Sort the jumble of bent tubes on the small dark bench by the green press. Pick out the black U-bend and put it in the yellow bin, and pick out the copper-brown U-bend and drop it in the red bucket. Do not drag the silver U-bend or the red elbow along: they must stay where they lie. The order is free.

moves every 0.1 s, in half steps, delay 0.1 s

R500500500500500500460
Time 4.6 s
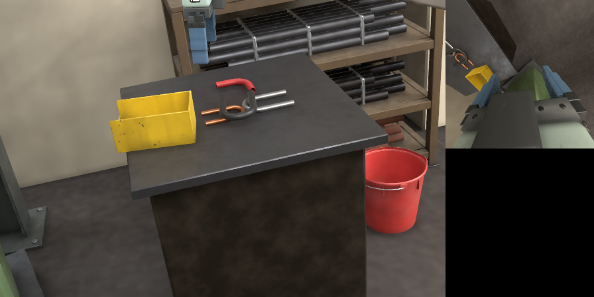C529 R475593516494600508485507401094e502545514

R501504508500504502460
R506512523500512504460
R509522543497524506500
R511532562495536510500
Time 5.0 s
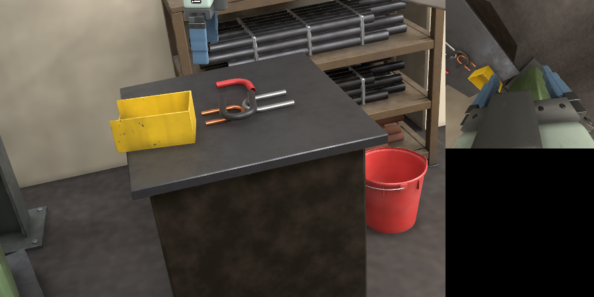C529 R476595519493599508479506402089e503546516

R514538574493544513463
R516540578492550515500
R514538574492552515500
R512536570490552515500
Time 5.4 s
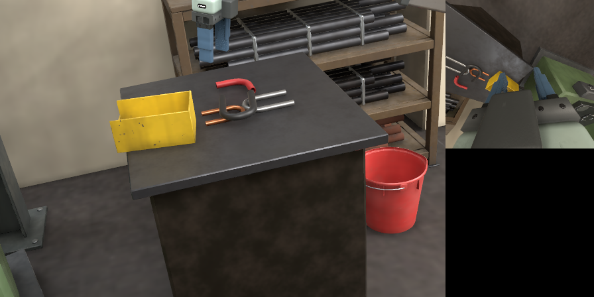C529 R478603534486599506448498414053e509553530

R511532566488552515500
R511530564488552515500
R511530564488552515500
R512530558486550515500
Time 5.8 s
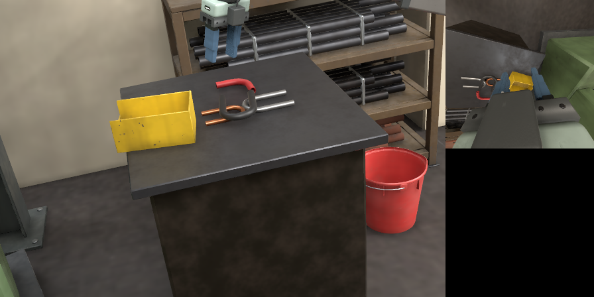C529 R481609548477597505421485440047e517560543

R510532559484552514500
R510530555482552514500
R510530557482552514500
R510530555482550514500
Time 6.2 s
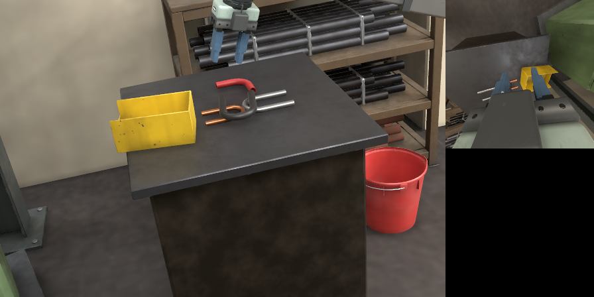C529 R483616561469595504407470477047e524568555

R510530555480548514500
R510532555478548514500
R510532553478548514500
R508532553476550514500
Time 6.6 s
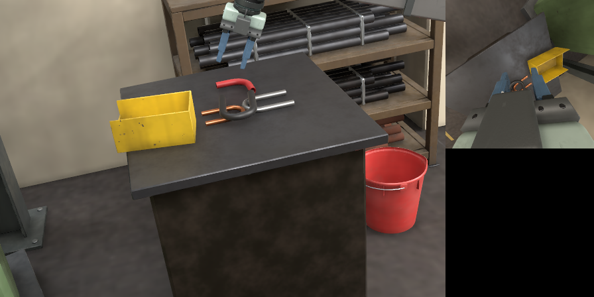C529 R485623572460592503409460515047e531575565

R510534553477548512500
R508534551475546511500
R508534553474546513500
R510538553472546513500
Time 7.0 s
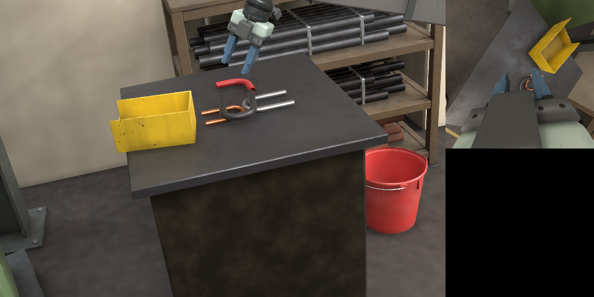C529 R486629582454589502422459548047e537583576

R510542553472546513500
R510542555470546513500
R510546557471544511500
R510546557469544511500
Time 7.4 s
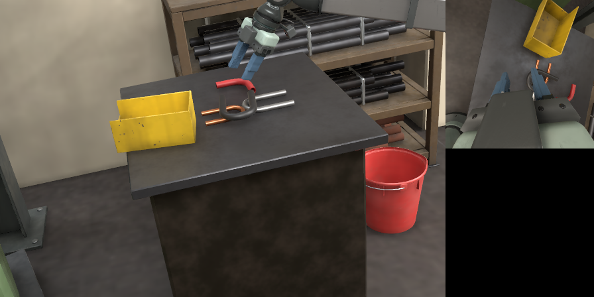C529 R489639595445584500452468582047e543593586

R510552557469542511500
R513558562468542513500
R512562560469540511500
R512560556471536509500
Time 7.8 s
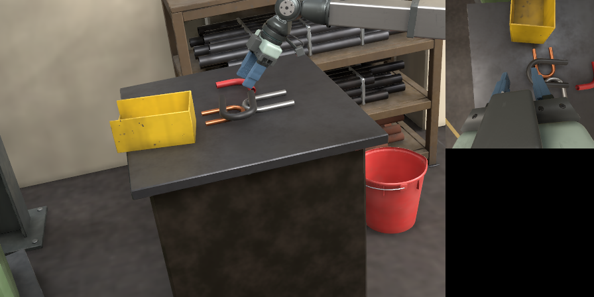C529 R491650608438579499482487597047e549606598

R509554545477526508500
R508540533487514505500
R502522516496504502500
hold
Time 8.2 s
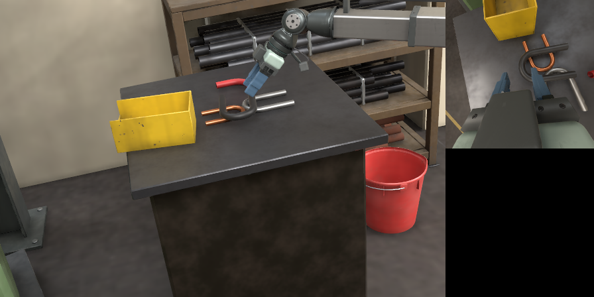C529 R493660616435576499498500600047e553617606

hold
R498502500
R488512499
R474524499
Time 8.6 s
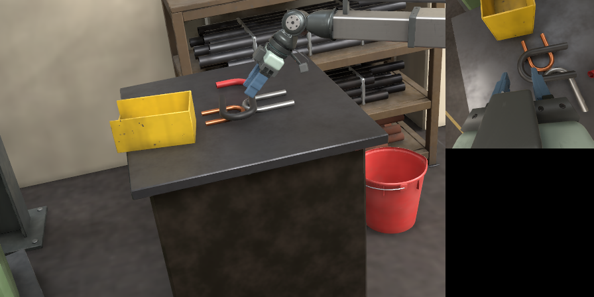C529 R492661617435576499498500600047e553618607

R458542501
R452556501
R462558500
R478554500500500500460
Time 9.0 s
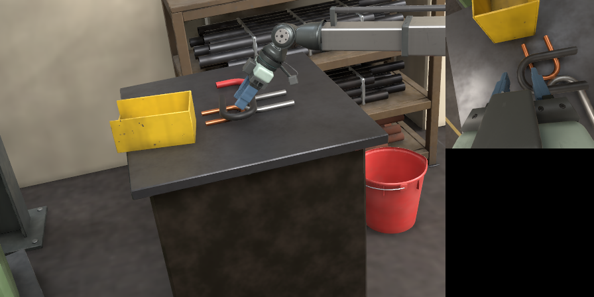C529 R484671617435576498498500600047e545625608

R492538499500500500460
R496530500500500500460
R498516500
R500506500500500500460
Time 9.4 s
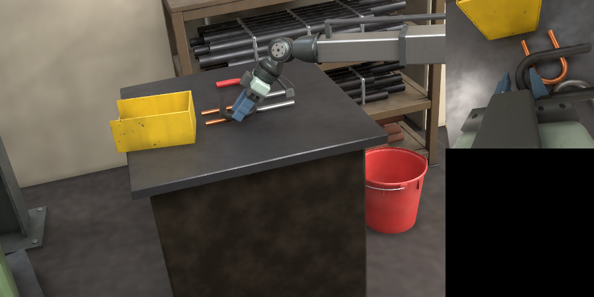C529 R482678617435576499498500600038e542633608

R500500500500500500466
hold
hold
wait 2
R500484500
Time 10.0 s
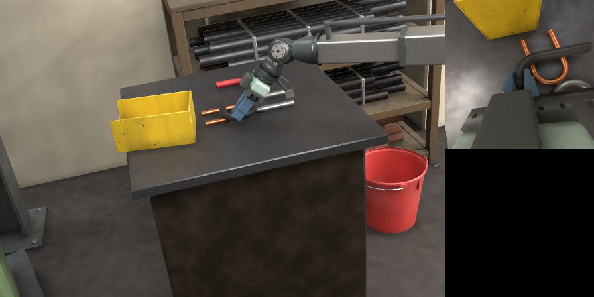C529 R482679617435576499498500600021e542634608

R500466500
R500442500502498498500
R500424500506494497500
R498414500515480490500
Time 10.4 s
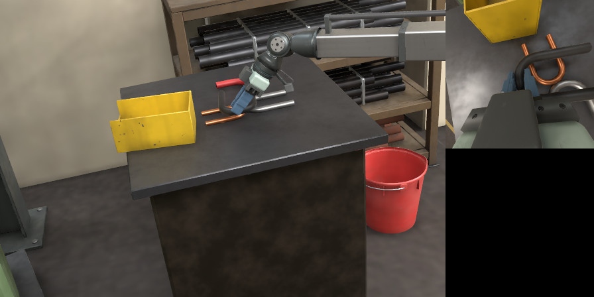C529 R481674617435576498498501600021e542628608

R494410497524466483500
R486420498526458479500
R480428498526454479500
R472440497524452479500
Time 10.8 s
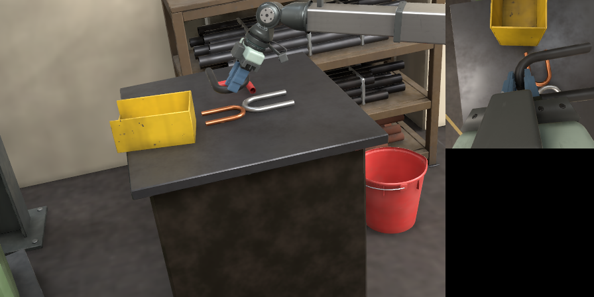C529 R480655616445583497476488596021e535609609

R464450496522450478500
R456462495520452480500
R448472494518450480500
R444482494516450482500
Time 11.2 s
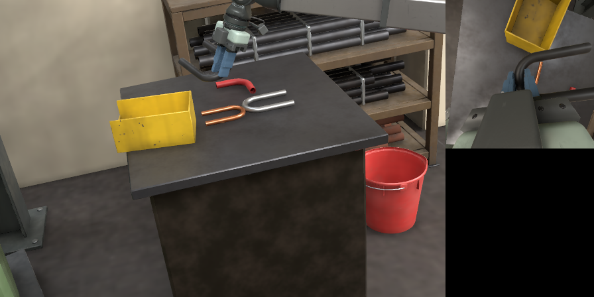C529 R473644615460592493442480579021e519595610

R444492496514450481500
R442498494510448483500
R440502493508448483500
R434502493508448483500
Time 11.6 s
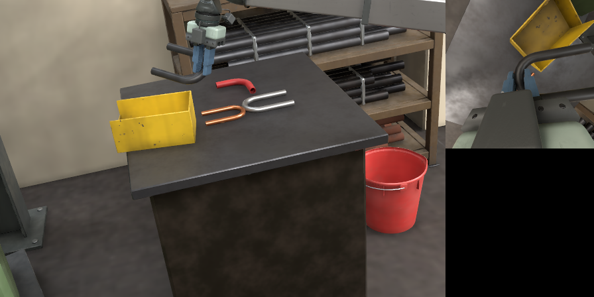C529 R463642614475596491417484554021e498590611

R432502493506448485500
R430504494502452486500
R428508494499456488500
R440508493499470492500
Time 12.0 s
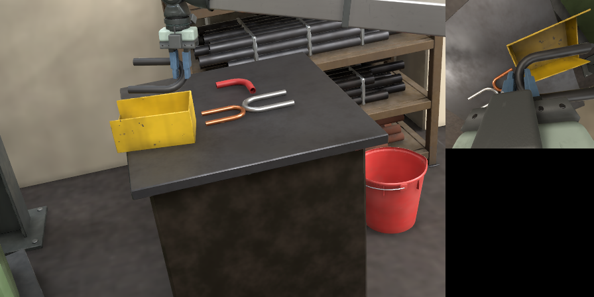C529 R447643613494599488401495513021e474590612

R460506496500486498500
R482502500
hold
R500498500500500500500
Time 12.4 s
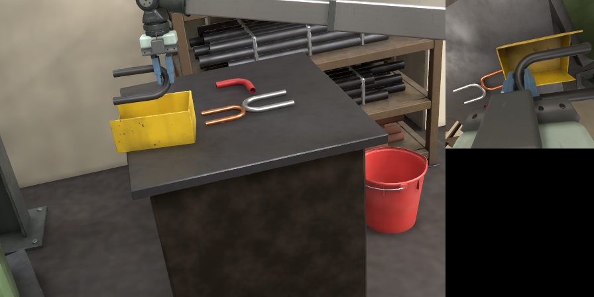C529 R438645611500599487400500498021e462591612

hold
hold
R500516502500500502500
R500536502
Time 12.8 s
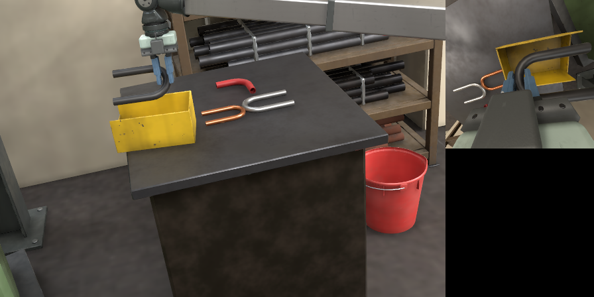C529 R438645611501599487400500498021e461591612

R500564500
R500582500
R500592500
R500584500
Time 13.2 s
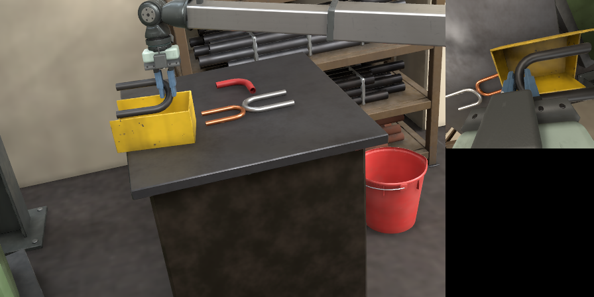C529 R438658612500599487400500498021e462603612

R500568500
R500550500500500500520
R500534500
R500528500
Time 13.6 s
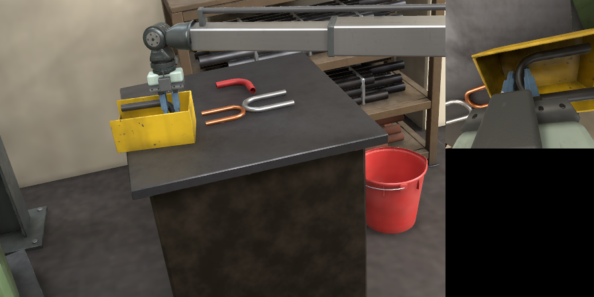C529 R438672612501599487400500498021e461616612

R500512500
hold
hold
hold
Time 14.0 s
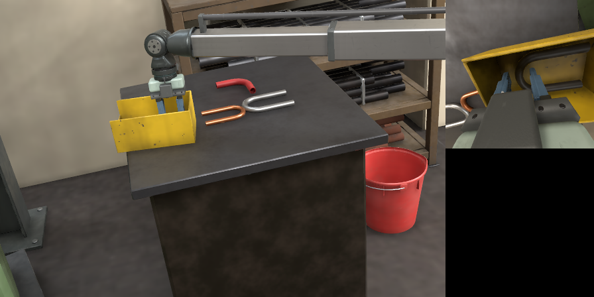C529 R438676612500599487400500498042e461620612

R500484500
R500462500
R502434500500506502500
R506418503499514506500
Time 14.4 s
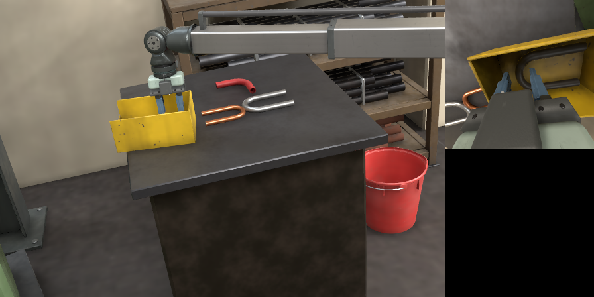C529 R438672612500599487400500498041e462616612

R523418507499530512500
R541428513496544516500
R553454516494552519500
R558474518492554519500
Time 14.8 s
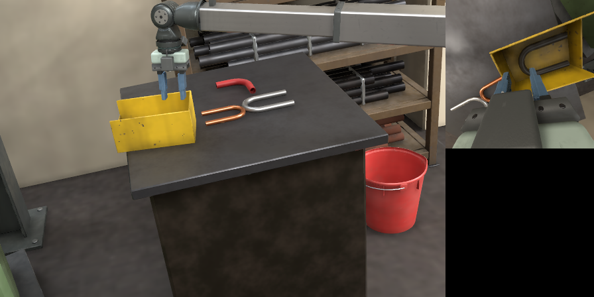C529 R442656613490599487402493518041e472602613

R560492519488552519500
R560496519486552521500
R560500519484550520500
R558502518482550520500
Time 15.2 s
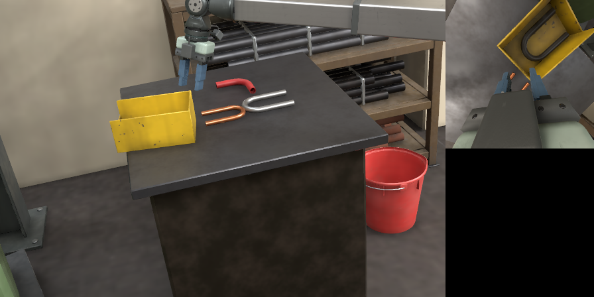C529 R455652617471595486418483555041e495601616

R558506518480548518500
R561512517476548519500
R560520521474546519500
R562528519472546519500
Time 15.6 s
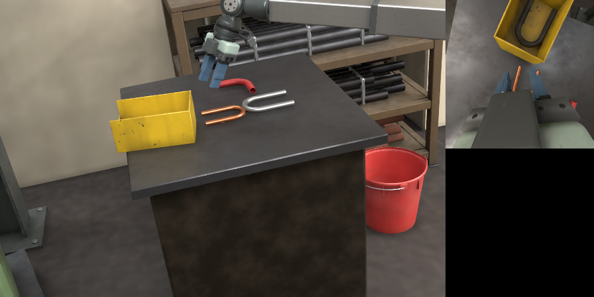C529 R467654621453587486446484582041e517606619

R558536518474542517500
R556544518474536517500
R543540513483522512500
R529530509491512505500
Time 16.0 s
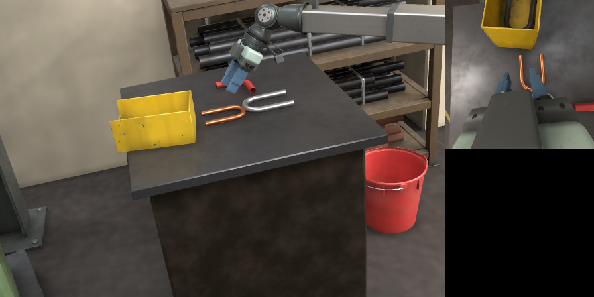C529 R480661625438577487475496597041e538617621

R512516503
hold
hold
hold
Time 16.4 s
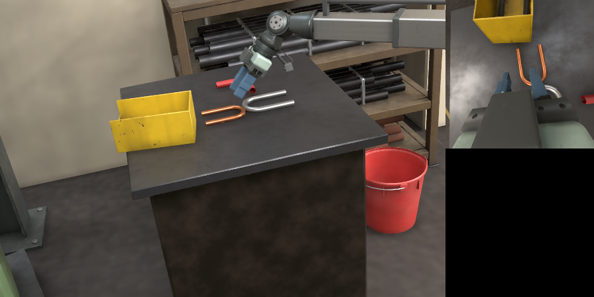C529 R483665626435575487480500598041e543622622

R488512497
R474526495
R459546491
R455560491
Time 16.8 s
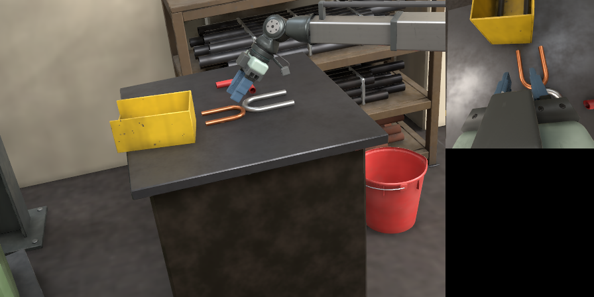C529 R480669625435575487480500598041e540624622

R465560492
R482550496500500500460
R492536499500500500460
R496528500500500500460
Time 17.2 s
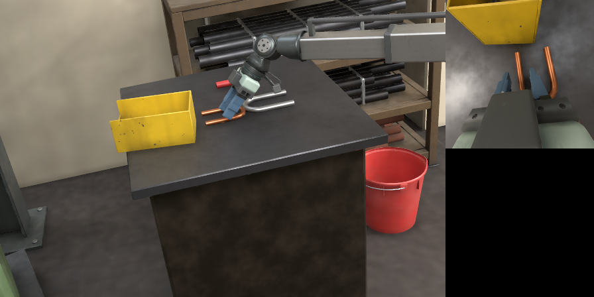C529 R474679624436575487480500598041e533635620

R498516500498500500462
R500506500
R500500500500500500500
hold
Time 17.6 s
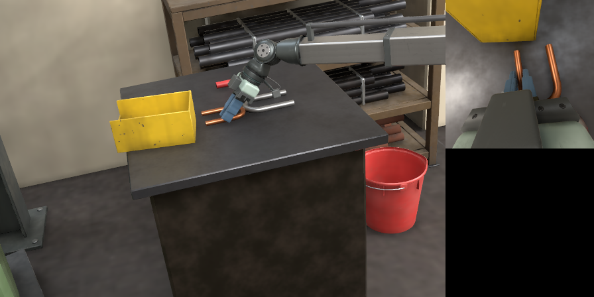C529 R473683624436575487480500598014e532638621

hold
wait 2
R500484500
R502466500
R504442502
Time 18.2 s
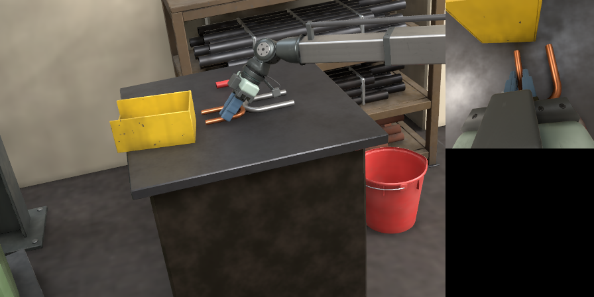C529 R473681624436575487480500598014e533637621

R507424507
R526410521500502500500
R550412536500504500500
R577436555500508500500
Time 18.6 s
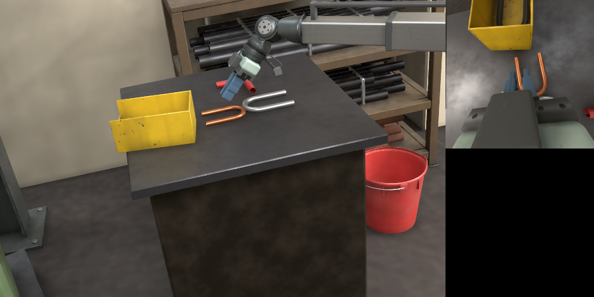C529 R477665627436575488481500598015e535624622

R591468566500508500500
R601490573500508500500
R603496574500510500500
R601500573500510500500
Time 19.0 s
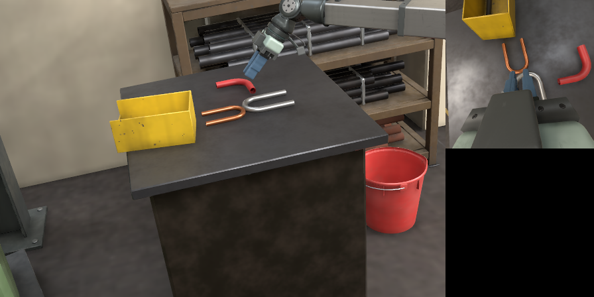C529 R496658641435575491487500599015e552616631

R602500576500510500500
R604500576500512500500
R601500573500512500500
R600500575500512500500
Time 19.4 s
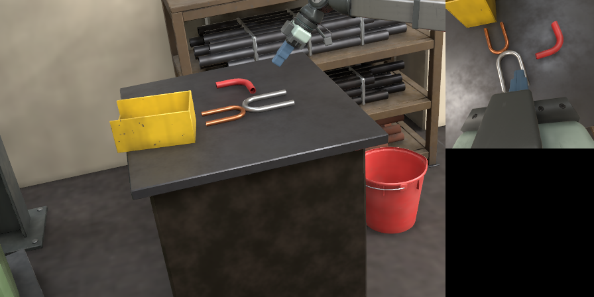C529 R518658657434575496495500600000e573616642

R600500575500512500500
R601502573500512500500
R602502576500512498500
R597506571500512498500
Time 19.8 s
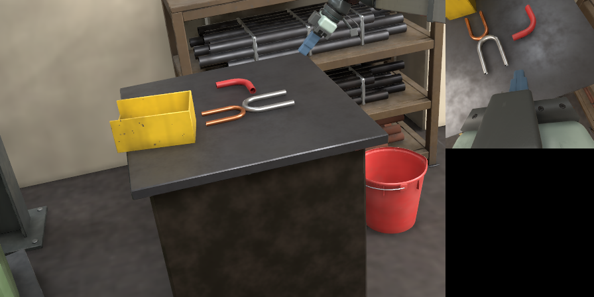C529 R540658673434575502503501600000e593616653

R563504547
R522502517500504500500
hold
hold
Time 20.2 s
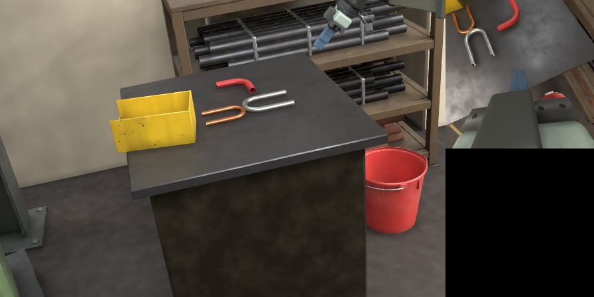C529 R550659681434575505508501600000e604617659

R487500493500498500540
R471502485500498500540
R448504474500496500540
R431506464500492500540
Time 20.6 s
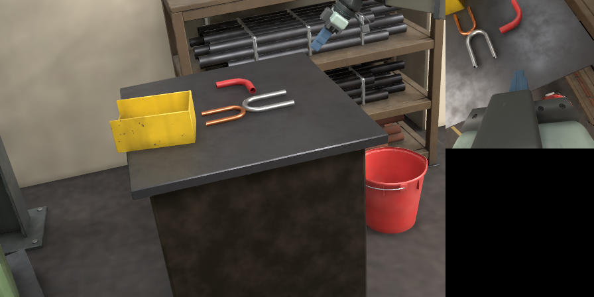C529 R546659679434575504507501600000e602617658

R416506457500490500540
R410506454500490500536
R407508450500488500500
R409508452500486500500
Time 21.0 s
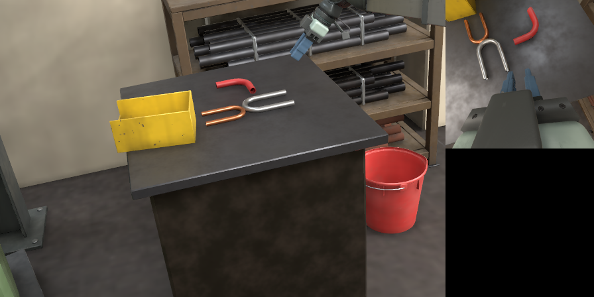C529 R528660669434575500500501600028e587618653

R409506452500486500500
R409506452500486500500
R409508452500486502500
R409510452500488502500
